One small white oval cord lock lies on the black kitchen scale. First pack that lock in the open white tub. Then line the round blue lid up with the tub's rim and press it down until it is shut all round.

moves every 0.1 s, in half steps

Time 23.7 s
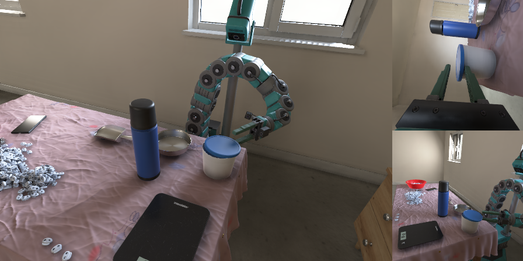C533 R533601399419500441500600500036e560563476

R520496511e509500495
R517492509e503498495
R507486504
R498484501
R493486496
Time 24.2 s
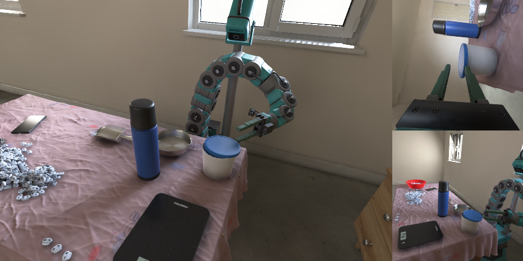C533 R536598401419500441500600500036e560561477

R489492493
R487496491
R486500489
R486500489e502502499
R487500491
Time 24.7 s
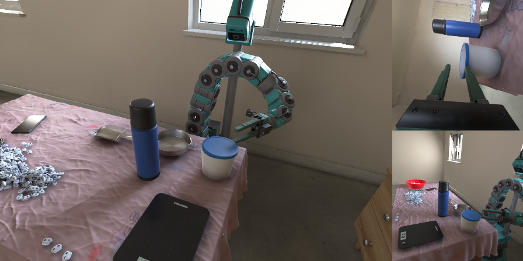C533 R533597398419500441500600500036e559561476

R490498495500500500477
R500492500501500498500
R507482504503500495464
R501470504507500489500
R489466497512500484500e466464512
